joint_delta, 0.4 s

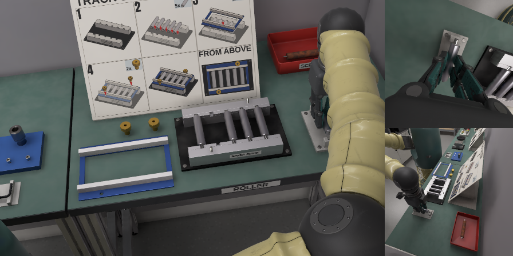R joints 119 27 60 79 118 81 -15, 868 -127 906, 0 0 -100, -85 53 0, 18. Torso joints 430. Camera 219 -543 1700, 38 55 -74, 77 -63 -7

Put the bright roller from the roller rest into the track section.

R513499506503508513505492
